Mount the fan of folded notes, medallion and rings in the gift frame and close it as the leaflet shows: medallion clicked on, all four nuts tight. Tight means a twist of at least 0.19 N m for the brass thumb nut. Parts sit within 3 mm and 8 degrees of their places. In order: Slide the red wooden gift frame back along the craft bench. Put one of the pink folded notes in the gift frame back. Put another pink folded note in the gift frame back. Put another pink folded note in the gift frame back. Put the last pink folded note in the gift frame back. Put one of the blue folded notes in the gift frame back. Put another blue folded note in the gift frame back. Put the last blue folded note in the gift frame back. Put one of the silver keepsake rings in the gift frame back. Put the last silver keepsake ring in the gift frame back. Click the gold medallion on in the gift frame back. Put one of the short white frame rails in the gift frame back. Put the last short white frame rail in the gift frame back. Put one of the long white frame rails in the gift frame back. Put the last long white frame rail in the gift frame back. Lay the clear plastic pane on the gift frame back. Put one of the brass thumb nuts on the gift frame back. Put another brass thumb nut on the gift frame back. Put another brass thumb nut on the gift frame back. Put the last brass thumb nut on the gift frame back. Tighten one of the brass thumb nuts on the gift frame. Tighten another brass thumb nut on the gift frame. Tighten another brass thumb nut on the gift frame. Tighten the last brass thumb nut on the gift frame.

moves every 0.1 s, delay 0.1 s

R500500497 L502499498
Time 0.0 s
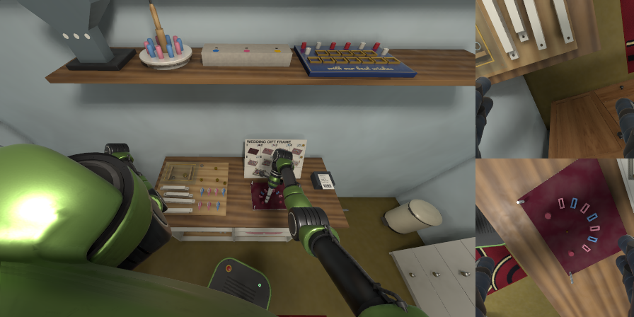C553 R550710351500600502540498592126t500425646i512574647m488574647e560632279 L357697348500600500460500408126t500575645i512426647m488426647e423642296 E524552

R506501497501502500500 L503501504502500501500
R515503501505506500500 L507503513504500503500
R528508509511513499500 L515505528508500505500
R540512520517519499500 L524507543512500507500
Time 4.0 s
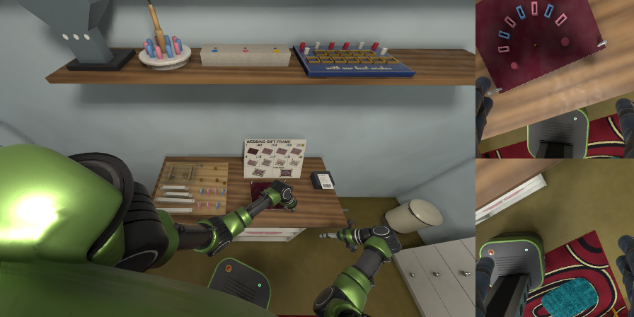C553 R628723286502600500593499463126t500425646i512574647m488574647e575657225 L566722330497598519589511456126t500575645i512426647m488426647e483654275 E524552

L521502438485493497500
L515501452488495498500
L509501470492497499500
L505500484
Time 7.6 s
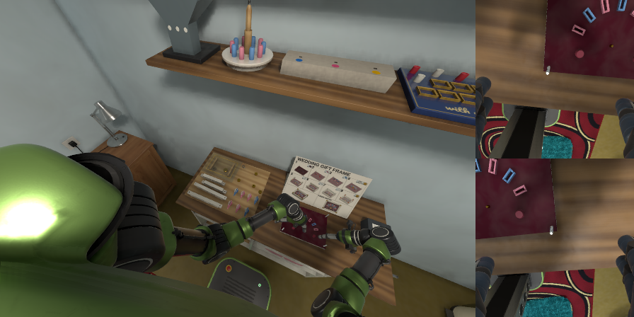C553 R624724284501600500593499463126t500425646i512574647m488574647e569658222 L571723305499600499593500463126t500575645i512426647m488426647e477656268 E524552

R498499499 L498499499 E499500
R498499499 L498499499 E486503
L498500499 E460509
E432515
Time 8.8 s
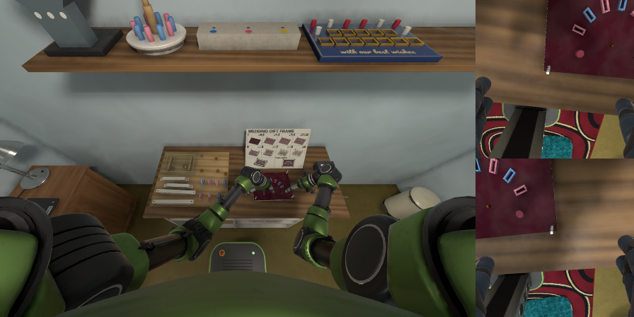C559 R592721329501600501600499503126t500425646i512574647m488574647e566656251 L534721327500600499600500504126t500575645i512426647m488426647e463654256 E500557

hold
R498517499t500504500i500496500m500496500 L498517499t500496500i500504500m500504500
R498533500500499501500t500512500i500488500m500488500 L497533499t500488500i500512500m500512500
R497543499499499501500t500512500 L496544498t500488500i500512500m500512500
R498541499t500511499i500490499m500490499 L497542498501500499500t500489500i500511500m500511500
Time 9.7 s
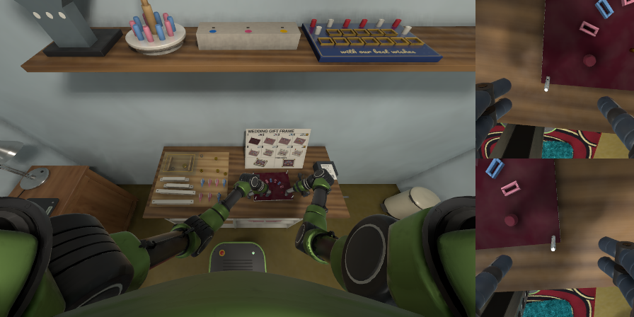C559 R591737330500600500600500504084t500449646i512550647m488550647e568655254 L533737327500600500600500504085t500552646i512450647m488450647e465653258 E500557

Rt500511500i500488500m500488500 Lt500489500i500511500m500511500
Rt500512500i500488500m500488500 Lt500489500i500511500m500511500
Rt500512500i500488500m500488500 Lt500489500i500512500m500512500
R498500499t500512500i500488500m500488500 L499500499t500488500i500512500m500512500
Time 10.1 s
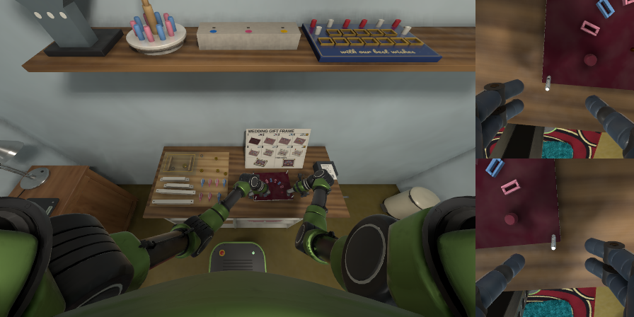C559 R591737330500600500600500504059t500461646i512538647m488538647e568655255 L533737327500600500600500504062t500540646i512461647m488461647e465653259 E500557

R497500499t500512500i500488500m500488500 L498500499t500488500i500512500m500512500
R497499499t500503499i500497499m500497499 Lt500497499i500502499m500502499
Rt500511497i500491498m500491498 Lt500489497i500509498m500509498
Rt500502500i500499500m500499500 Lt500497500i500502500m500502500
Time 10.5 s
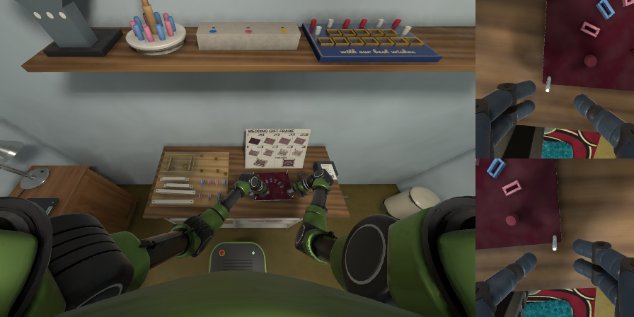C559 R590737330500600500600500504036t500473645i512526646m488526646e568655254 L533737328500600500600500504038t500528645i512472646m488472646e465653258 E500557

Rt500510498i500493499m500493499 Lt500490498i500508499m500508499
Rt500499501i500499501m500499501 L499500498t500500501i500501501m500501501
R499505499t500505499i500496499m500496499 L498504498t500495499i500504499m500504499
R497513499t500497502i500501501m500501501 L496513498t500503501i500500501m500500501
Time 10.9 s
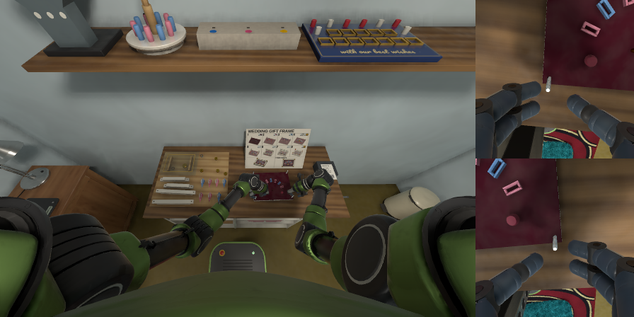C559 R590738330500600500600500504026t500479644i512522646m488522646e568655255 L533738328500600500600500504027t500522645i512477646m488477646e465653259 E500557

R496521499t500497501 L494521499t500502501
R496525499 L495525499500499500500
R497524499 L497523498
R498519498 L498518498
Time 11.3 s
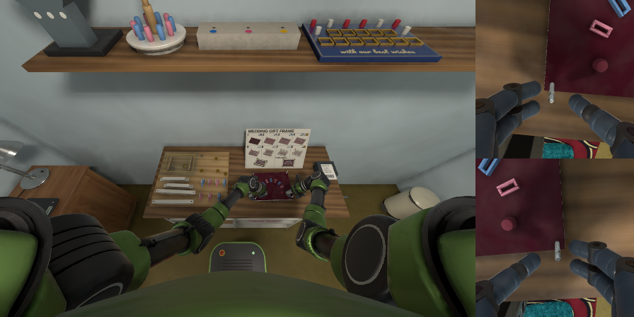C559 R590745330500600500600500504030t500476645i512523647m488523647e569654258 L532745328500600500600500504029t500524646i512477647m488477647e467652261 E500557

R499513497 L498512497
R499506498 L498506497
R499502498
hold
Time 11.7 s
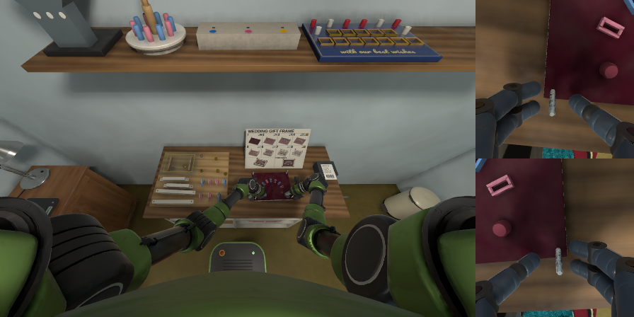C559 R589749330500600500600500504030t500476645i512523647m488523647e570654259 L531749328500600500600500504030t500524646i512477647m488477647e468651263 E500557

hold
Rt500503500i500496500m500496500 Lt500496500i500504500m500504500
Rt500505500i500495500m500495500 Lt500495500i500506500m500506500
Rt500505500i500495500m500495500 Lt500495500i500506500m500506500
Rt500505500i500495500m500495500 Lt500495500i500506500m500506500
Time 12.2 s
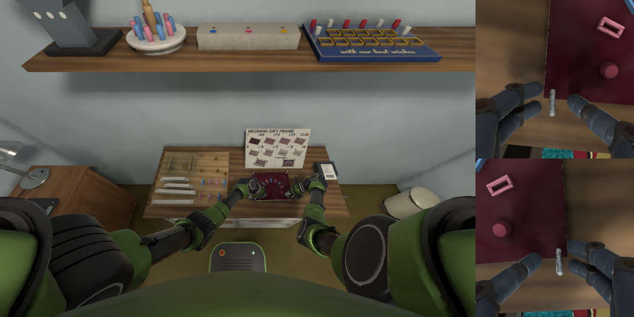C559 R589749330500600500600500504023t500479645i512520647m488520647e570654259 L532749328500600500600500504022t500520646i512481647m488481647e468651263 E500557

Rt500505500i500495500m500495500 Lt500495500i500506500m500506500
Rt500505500i500495500m500495500 Lt500495500i500506500m500506500
Rt500505500i500494500m500494500 L499499498t500495500i500506500m500506500
Rt500505500i500494500m500494500 Lt500495500i500506500m500506500
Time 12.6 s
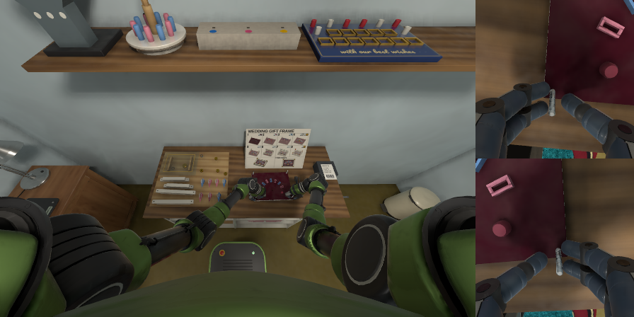C559 R589749330500600500600500504012t500485645i512514647m488514647e570654259 L532749328500600500600500504009t500514646i512488647m488488647e468651263 E500557

Rt500505500i500494500m500494500 Lt500495500i500506500m500506500
Rt500505500i500494500m500494500 Lt500495500i500506500m500506500
Rt500505500i500494500m500494500 Lt500495500i500504499m500504499
Rt500501499i500498499m500498499 Lt500496498i500504498m500504498
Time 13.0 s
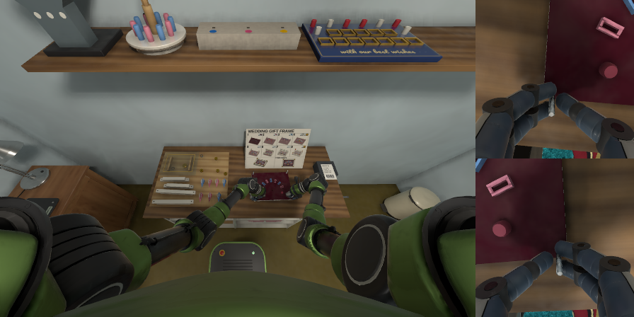C559 R589749330500600500600500504000t500491646i512507647m488507647e570654259 L532749328500600500600500504000t500508646i512495647m488495647e468651263 E500557

Rt500505498i500495498m500495498 L499499497t500492496i500506497m500506497
R499500493t500509496i500492497m500492497 L499499493t500489494i500509496m500509496
R499499487t500513494i500490496m500490496 L499500488500501500500t500488494i500509496m500509496
R500499479500501500500 L499500481
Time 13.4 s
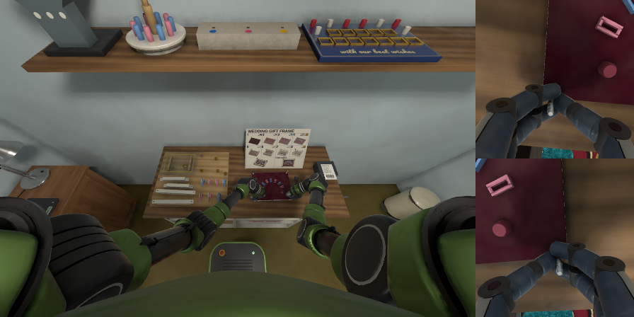C559 R589749329500600500600500504000t500495644i512501645m488503646e569654257 L532749327500600500600500504000t500505644i512500645m488498645e467651261 E500557

R501500472500502500500 L499500474500502500500
R502500467 L499500470
R502500466500502500500 L500500469500502501500
R501500469 L499501472500502501500
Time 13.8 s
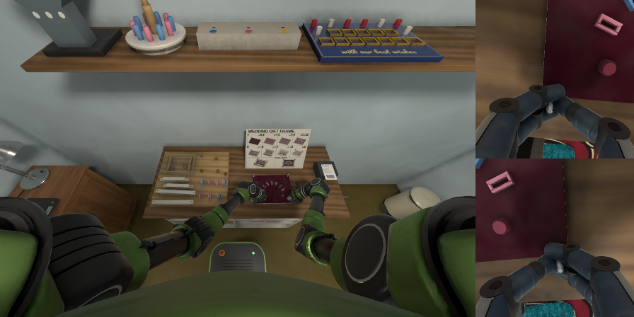C559 R590749321500600500600500502000t500496644i512498644m488502646e566656249 L533749319501600500600499503000t500505644i512502644m488499645e464653255 E500557

R501500475 L499501477
R501500483500501500500 L498500485
L498501491
hold
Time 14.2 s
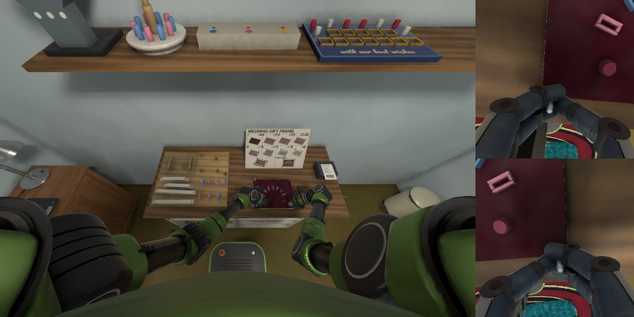C559 R590749314499600501600500501000t500496644i512498644m488502646e564657245 L533749314500600500600500501000t500505644i512502644m488499645e463655252 E500557

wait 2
Rt500508496i500498499m500495497 Lt500492496i500501499m500505497
Rt500497499i500509501m500505499 Lt500503499i500491501m500495500
Rt500484501i500521502m500518501 Lt500516502i500479503m500486501
Rt500482502i500526503m500516501 Lt500519502i500474503m500480501
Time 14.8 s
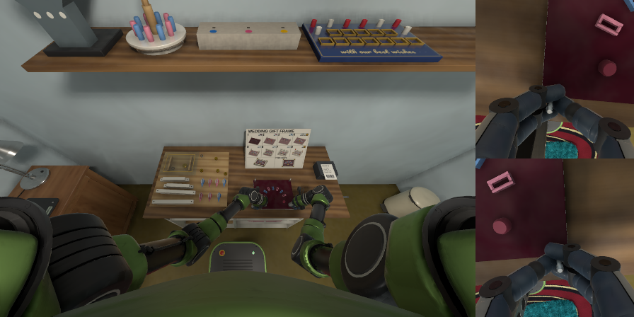C559 R590749314500600501600500501000t500494643i512501644m488504645e564657245 L533749313500600500600500501000t500506643i512499643m488496645e463655252 E500557

Rt500482502i500524503m500518502 Lt500517501i500476502m500481501
Rt500490501i500513501 Lt500509500
Ri500504500m500506500 Li500496500
Rt500499500
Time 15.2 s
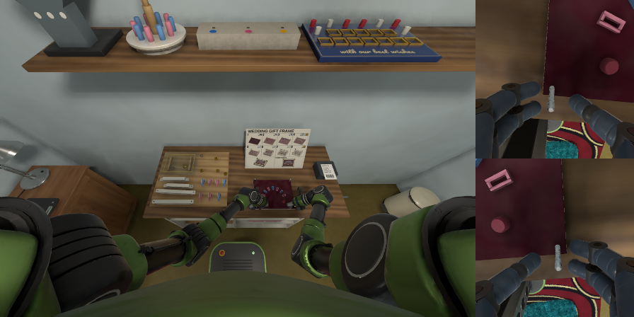C559 R590749314500600500600500501033t500474646i512526647m488524647e564657245 L533749313500600500600500501033t500525645i512474646m488476646e463655253 E500557

R499494499i500499500 L499493499
R499481499i500499500 L499481498
R499465498501496499500 L499463498500499500500
R498448498503489497500 L499444498500495500500
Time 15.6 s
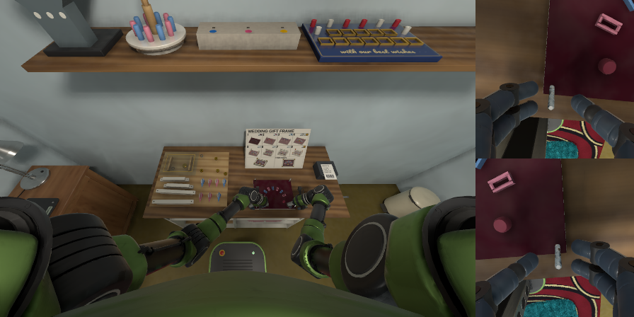C559 R590745314500600501600500501034t500474646i512525647m488525646e562657243 L533745313500600500600500501034t500526645i512475646m488475646e460655250 E500557

R493440499505481494500 L497430498500491500500
R483439503509474491500 L493424498500488500500
R470446508512467488500 L486426498500486500500
R455454514516459485500 L475434499500484500500
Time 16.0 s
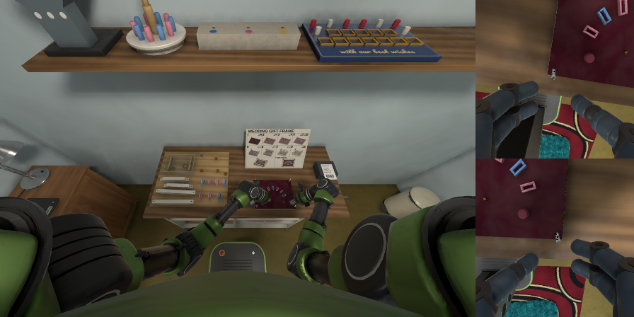C559 R587725315506599509597492524034t500474646i512525647m488525646e557657235 L532721314500600500599500511034t500526645i512475646m488475646e455657244 E500557

R445463518517452483500 L461444499500483500500
R440471519516447482500 L446455499499482501500
R441477519514444481500 L434463499499480501500
R444481518511442480500 L426469500500477501500
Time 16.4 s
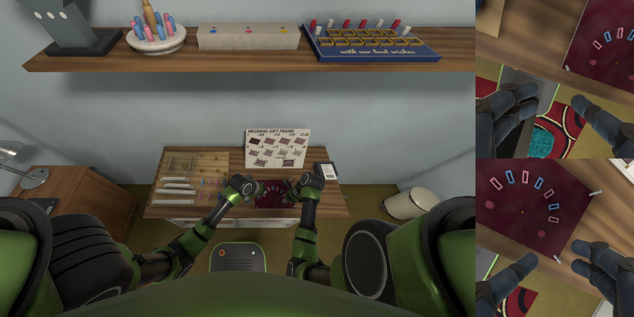C559 R569712322514593534565465568034t500474646i512525647m488525646e556657226 L518702314501600500595499531034t500526645i512475646m488475646e447657235 E500557

R448483518509442479500 L422472500500476501500
R450484517507442478500 L419473500500475501500
R451484517505442477500 L418473499500474501500
R451483518503442476500 L418473499500473501500
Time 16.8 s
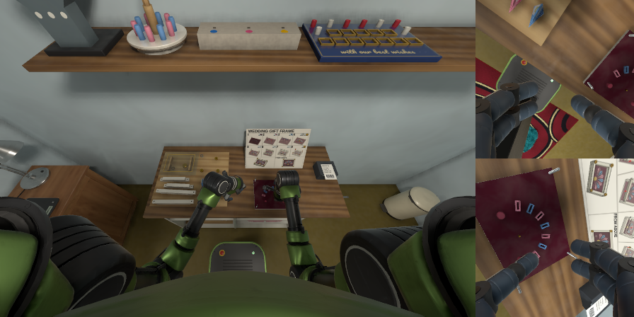C559 R554706329508586551505449586034t500474646i512525647m488525646e559657226 L495692314501600500584499554034t500526645i512475646m488475646e442657225 E500557

R450483519501442476500 L418474499500473501500
R448482520498443475500 L418474500500473501500
R443480522495443476500 L418474500500473501500
R437478525492444476500 L418474500499474501500
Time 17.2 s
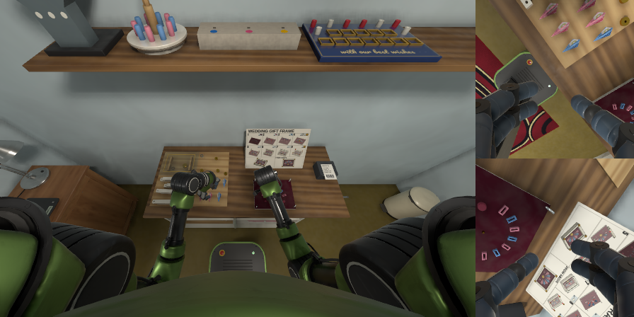C559 R533699337494585552429460557034t500474646i512525647m488525646e557657238 L463681315501600501560499580034t500526645i512475646m488475646e447655215 E500557

R432476528489446479500 L418474500499475501500
R428474530487451483500 L417473500499476501500
R428474529487458488500 L416473500500476502500
R431475527490466492500 L416473499500478502500
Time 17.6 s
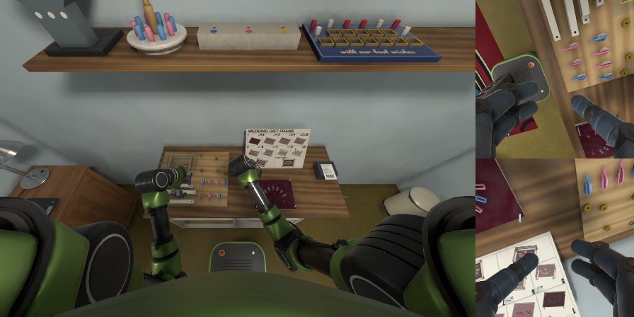C559 R509691347487593534401485505034t500474646i512525647m488525646e544654257 L435671315502600500533499594034t500526645i512475646m488475646e452657223 E500557

R442481522494476496500 L417473499500479502500
R459491514497486499500 L417472499499481501500
R476500507 L420473499499484501500
R489503502 L425474498499487501500
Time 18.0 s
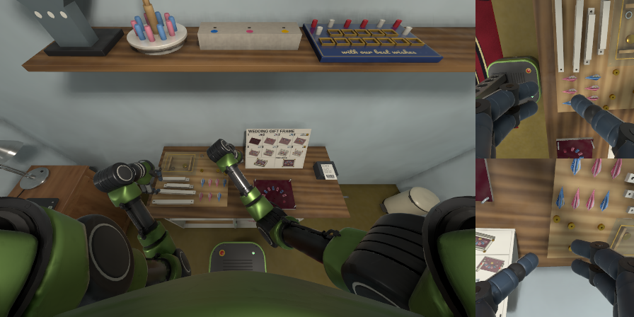C559 R491685354485596523403490479034t500474646i512525647m488525646e534649267 L407662315501600501509499600034t500526645i512475646m488475646e445657239 E500557

L437480498500491501500
L454491499
L472499499500498501500
hold
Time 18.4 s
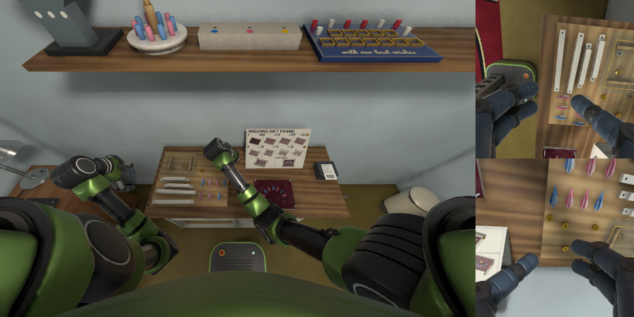C559 R489686354484596522403489478034t500474646i512525647m488525646e533648267 L387656315501600500499500600034t500526645i512475646m488475646e434656248 E500557

L496501498
L500501498
hold
hold
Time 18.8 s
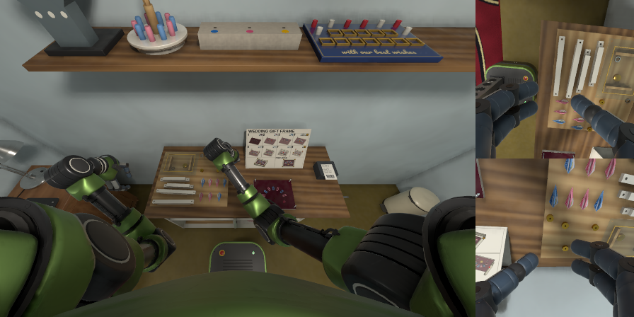C559 R489686354484596523403489478034t500474646i512525647m488525646e533648267 L385656315500600500499500600034t500526645i512475646m488475646e434655248 E500557

hold
hold
R502500498
R503500498 L502500497
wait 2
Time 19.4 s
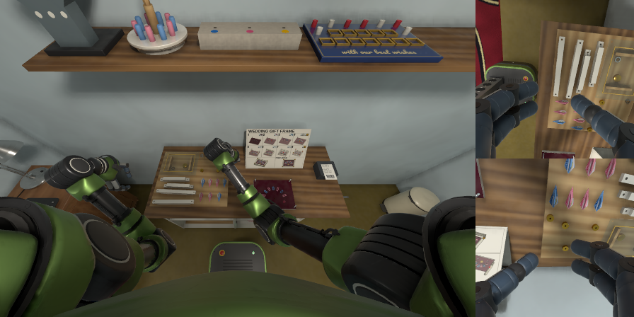C559 R489686354484596523403489478034t500474646i512525647m488525646e533648267 L385656315500600500499500600034t500526645i512475646m488475646e434656248 E500557

hold
hold
B500503500
B501513500
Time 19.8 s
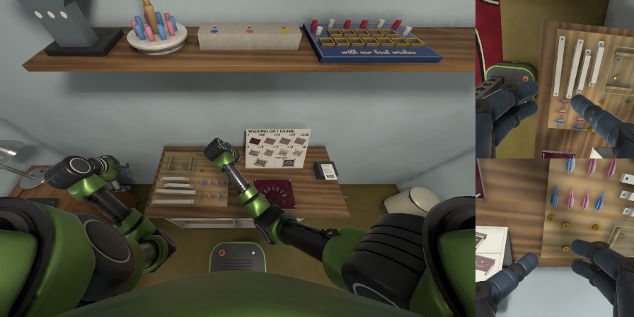C559 R489686354484596523403489478034t500474646i512525647m488525646e533648267 L385656315500600500499500600034t500526645i512475646m488475646e434656248 E500557

B502526500
B503536500
B503539501
B502534501
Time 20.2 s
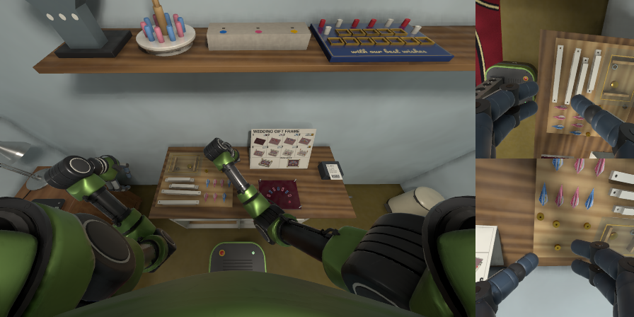C559 R488686355484596523403489478034t500474646i512525647m488525646e532648269 L384656316500600500499500600034t500526645i512475646m488475646e433655249 E500557

B501523501
L507498499
hold
hold
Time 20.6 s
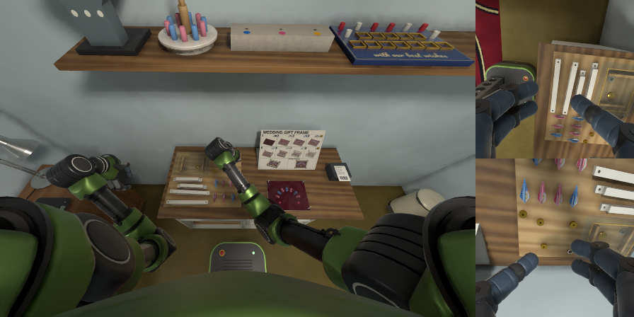C559 R491686355485596523403490478034t500474646i512525647m488525646e537648269 L387657316500600500499500600034t500526645i512475646m488475646e437655249 E500557

hold
hold
hold
hold
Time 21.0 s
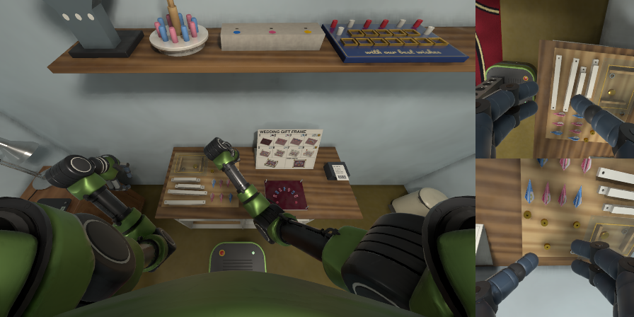C559 R488686355484596523403489478034t500474646i512525647m488525646e532648269 L384656316500600500499500600034t500526645i512475646m488475646e433655250 E500557

hold
hold
hold
hold
